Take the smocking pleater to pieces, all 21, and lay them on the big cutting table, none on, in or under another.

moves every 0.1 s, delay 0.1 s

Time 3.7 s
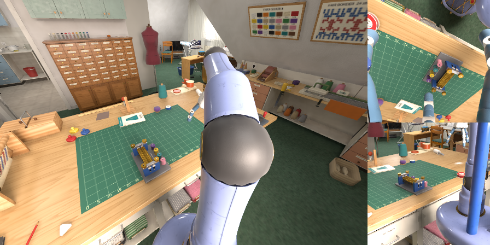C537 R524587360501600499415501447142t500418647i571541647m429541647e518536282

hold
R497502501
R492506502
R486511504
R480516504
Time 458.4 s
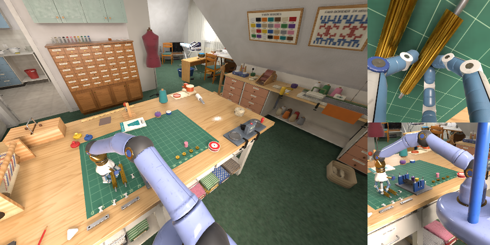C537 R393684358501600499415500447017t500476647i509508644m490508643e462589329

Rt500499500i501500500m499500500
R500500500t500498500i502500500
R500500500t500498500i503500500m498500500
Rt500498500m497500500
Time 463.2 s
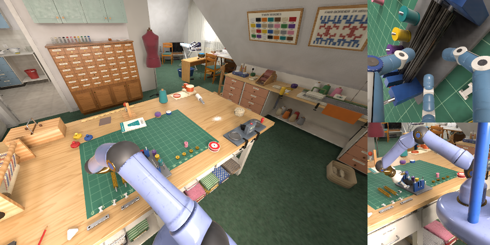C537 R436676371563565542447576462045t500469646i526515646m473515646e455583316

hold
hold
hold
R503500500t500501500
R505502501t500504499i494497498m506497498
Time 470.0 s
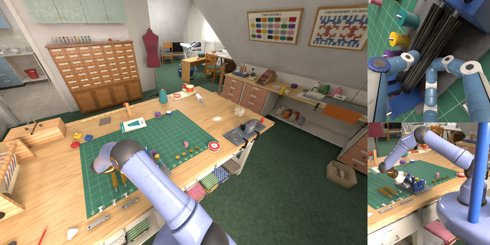C537 R440678372563565543447576462014t500477647i507509642m493509642e456583318

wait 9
R500499500
R500498500
R500496500
R500495500
R500493500
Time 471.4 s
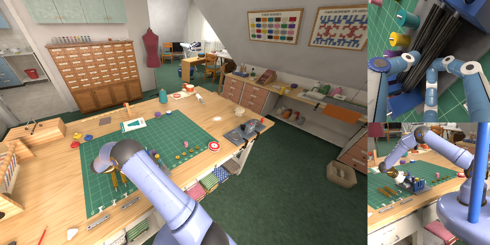C537 R440677372563565542447576462014t500479647i506510642m493510642e457582318

R500493500
R500493500
R500492500
R500492500
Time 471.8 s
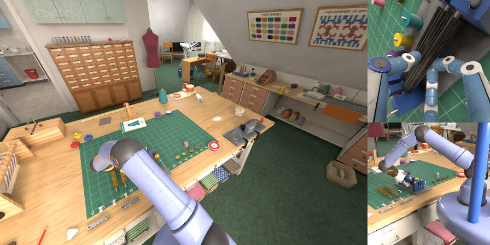C537 R440675372563565542447576462014t500479646i506511642m493511642e458581318

R500493500
R500494500
R500493500
R500493499
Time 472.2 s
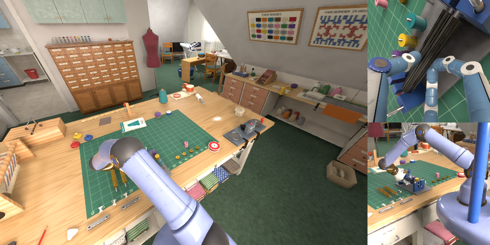C537 R440672373563565542447576462014t500479646i506511642m493511642e458579317

R500494499
hold
hold
hold
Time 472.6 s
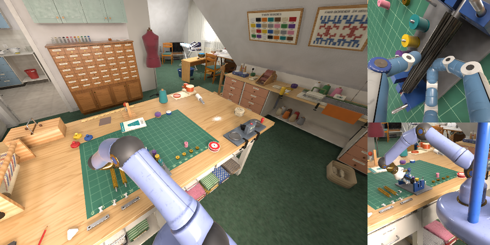C537 R440671372563565542447576462014t500479646i506511642m493511642e459578317

R500497500
R500495500
R500493500
R500493500
R500492500
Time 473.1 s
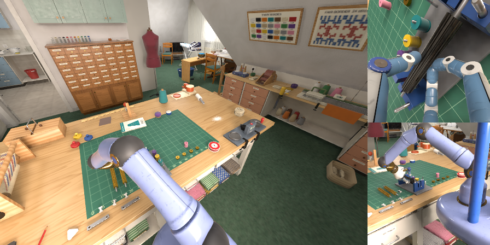C537 R440669373563565542447576462014t500479646i506511642m493511642e459578317

R500492499
R500492499
R500491499
R500490500
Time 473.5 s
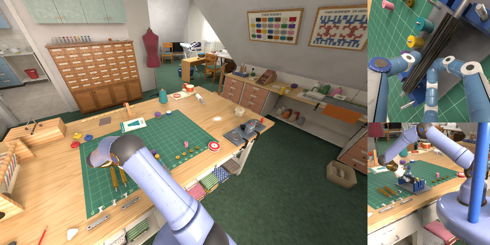C537 R440666372563565542447576462014t500479646i506511642m493511642e460575316

R500490500
R500490500
R500489499
R500490499
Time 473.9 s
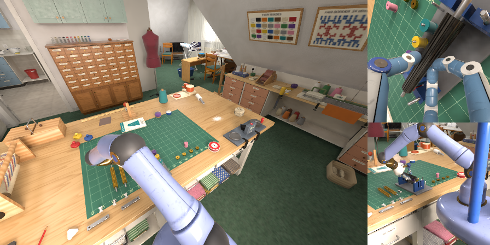C537 R440662373563565542447576462014t500479646i506511642m493511642e461573315

R500491500
R500493500
R501495499
R501497499
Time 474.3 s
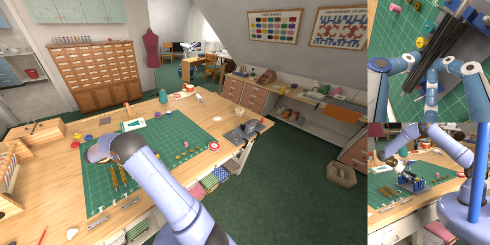C537 R440659372563565542447576462014t500479646i506511642m493511642e462572315

hold
hold
R496499499500500501500
R493500497499500502500
R489500496498500503500
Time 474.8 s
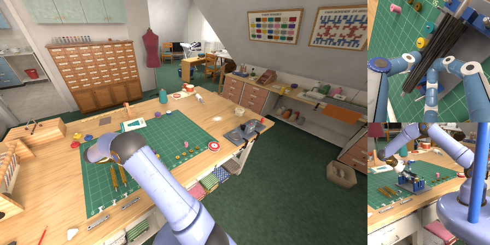C537 R439659372562566542446575462014t500479646i506511642m493511642e462572315

R487500495497500504500
R483500493496501506500
R479500492496501507500
R475500491495501508500
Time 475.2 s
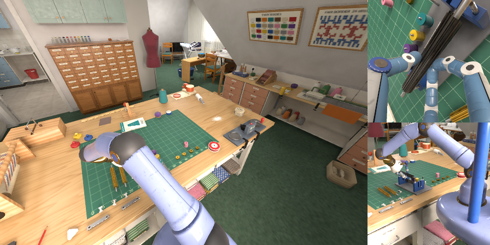C537 R432660369557572538441569459014t500479646i506511642m493511642e461573315

R472500490495501509500
R471501489495501509500
R471501488494500509500
R471501488494500509500
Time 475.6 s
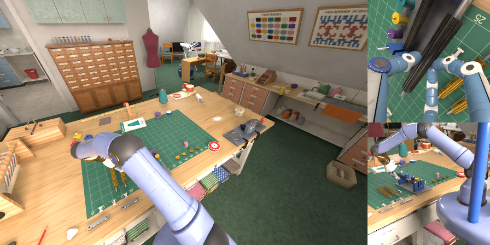C537 R420661365548582531432558455014t500479646i506511642m494511642e459576315

R472501488494501509500
R471501488494501509500
R471501490494501510500
R471501490494501510500
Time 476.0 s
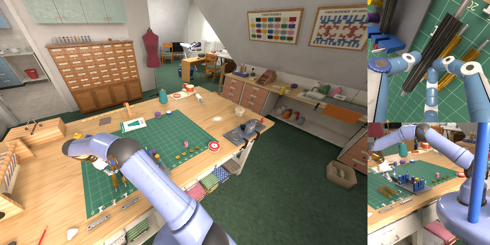C537 R408661360539589524426546451014t500479646i506511642m494511642e457580316

R471501491494501509500
R472503491494501509500
R473506491494501509500
R474511492495501509500
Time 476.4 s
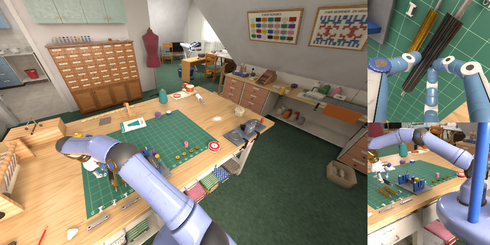C537 R394663355525596514419529449014t500479646i506511642m494511642e453588317

R476516493495501509500
R482521495496500508500
R487524497496500507500
R492523499497500505500
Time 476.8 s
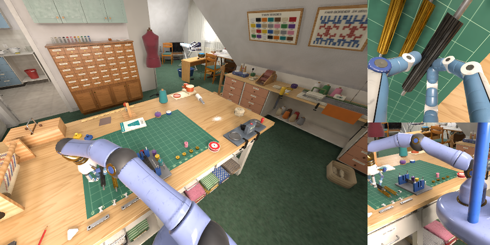C537 R384671352514599507416516448014t500479646i506511642m494511642e451595318

R495521500
R498517500
R500513499500500501500
R501509499
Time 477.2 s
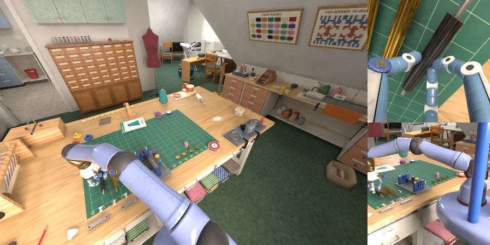C537 R382680352511599505416512448014t500479646i506511642m494511642e450599319

R501505500
hold
R500499500
hold
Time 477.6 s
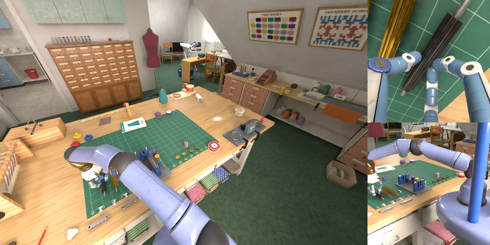C537 R382683352510599504415511448014t500479646i506511642m494511642e450599319

hold
R501500500
R501502500
R500502500
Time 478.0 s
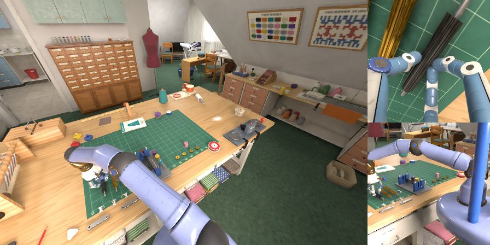C537 R382683352510599505415511448014t500479646i506511642m494511642e450600319

R500502500
hold
hold
R500503500t500514493i494492495m506493495
Rt500505497i503498500m497498500
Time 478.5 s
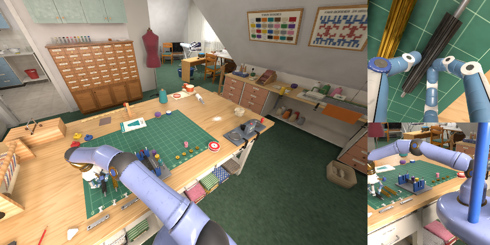C537 R382683352510599505415511448014t500479646i506511642m494511642e450600320

Rt500494500i514505504m486505504
Rt500490501i519507505m481507505
Rt500490501i520507504m480507504
Ri513502502m487502502
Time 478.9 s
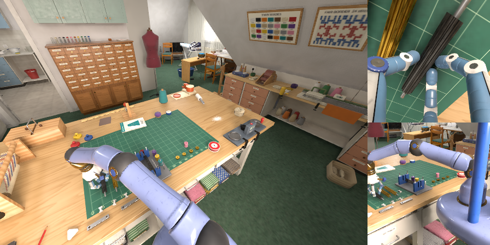C537 R382684352510599505415511448034t500473646i519515646m481515646e450600319

Rt500498500m493500501
Rm497499500
Rt500501500i502499500m498499500
R501499500
hold
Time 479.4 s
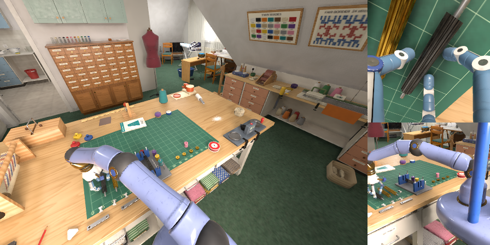C537 R382684352510599505415511448046t500469647i527515647m472515646e450600320

Ri499500500m501500500
hold
Rm502500500
Ri499500500
R500498500
R500494500
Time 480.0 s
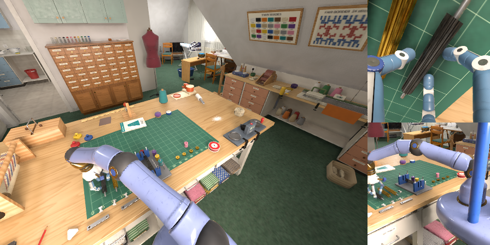C537 R382684352510599505415511448045t500470647i527515646m473515646e450600320

R500488500
R500482499
R504476500500499500500
R511472503499498501500e514477506
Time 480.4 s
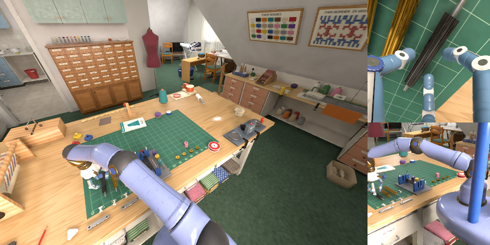C537 R383676352510599505416511447045t500470647i527515646m474515646e451595319

R520469507499498501500e522470510
R527466511498497501500
R532466513498497502500
R535469514498496502500
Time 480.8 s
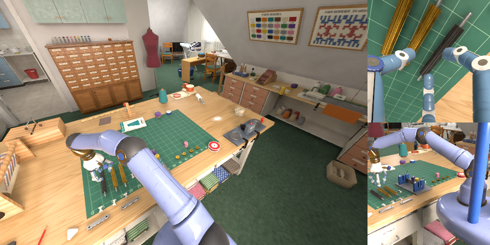C537 R393662356507600504418508444045t500470647i527515646m474515646e463580323

R537473514498495501500
R539479515498495500500
R542486517498495500500
R544491517498494501500
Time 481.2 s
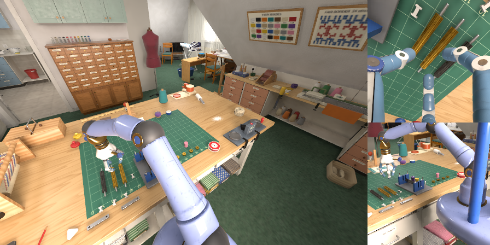C537 R410653362505600502422505438045t500470647i527515646m474515646e477568326

R545495517499493501500
R545498517499493500500
R544499517499493500500
R545499517499493500500
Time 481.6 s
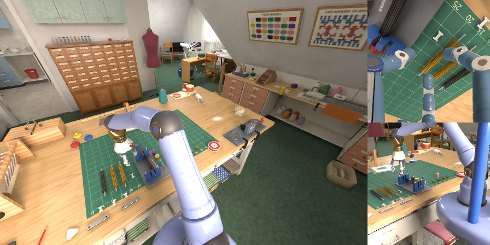C537 R429652370503600501429503430045t500470647i527515646m474515646e491561327

R546499517499493500500
R545499517499493500500
R545500517499493500500
R544501516499494500500
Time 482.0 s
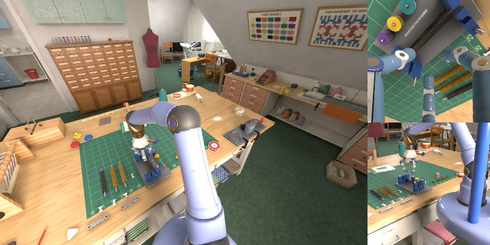C537 R449652377502600500437502423045t500470647i527515646m474515646e503557327

R540507514499494500500
R533518510500495500500
R522525506500497500500
R511527502
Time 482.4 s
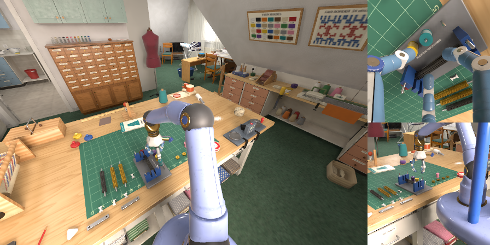C537 R463658381502600500442501418045t500470647i527515646m474515646e511558329

R503523500e502509510
R501516500
R501509500
hold
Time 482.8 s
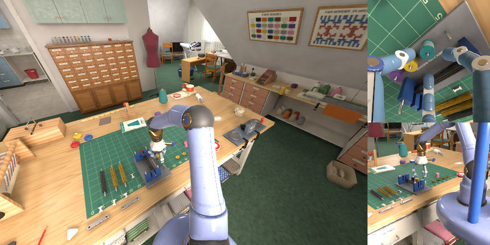C537 R464666381502600500443501418045t500470647i527515646m474515646e511561332

R500501500
R500500500
hold
R499502500500503500500t500501500i499500500
R499506501500509500500t500505498i494497498m506497498
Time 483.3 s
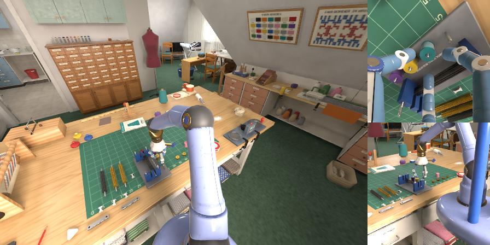C537 R464667382502600500441501419045t500470647i527515646m474515646e511561332

R499509502500512500500t500502500i498499500m502499500
R500511501500512500500t500503499i496498499m504498499
R500512500500508500500t500508498i490494497m510494497
R500512500t500501500i499499500m501500500
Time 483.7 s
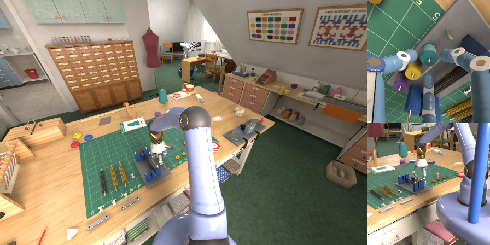C537 R463671382502600499429501429034t500474645i522513645m478512645e509563334

R500510500500501500500t500506499i493496498m507496498
R500508500t500496502i505503502m495503502
R500506500
R500505500m494503502
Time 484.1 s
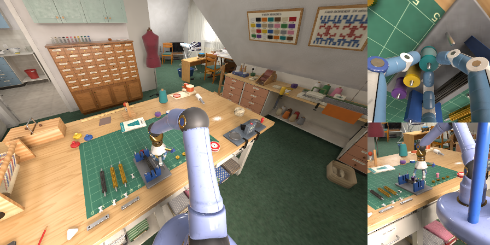C537 R463675382502600499429501430032t500475646i521512646m479512646e508564335

Rm497502501
R500501500t500499500
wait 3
Rt500505500i496498500m504497500
Rt500510500i492495500m509495500
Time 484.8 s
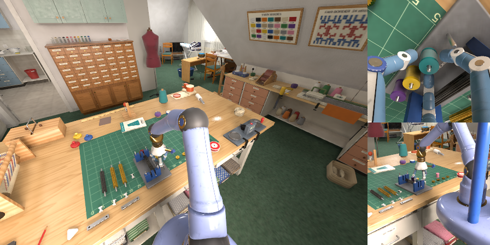C537 R463676382502600499429501430037t500473646i523513646m476514646e508565335

Rt500503499i496498499m504497499
Rt500501500i499500500m501499500
Rt500502499i498499499m502499499
Rt500507498i493496497m508496497
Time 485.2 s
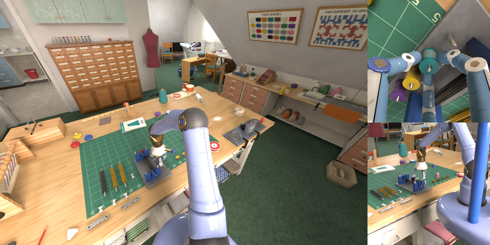C537 R463676382502600499429501430027t500478646i519511646m481511646e508565335

Rt500511496i488493494m513493494
Rt500511496i487492494m514492494
Rm513493494
hold
hold
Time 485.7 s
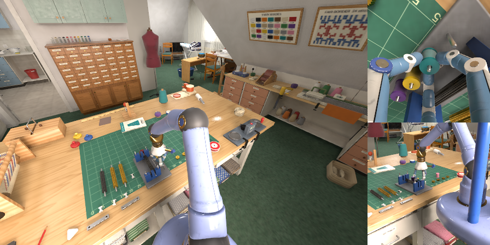C537 R463676382502600499429501430022t500481646i517510646m483509646e508565335

R500497500
R500495500
R500493500
R500492500
R500490500
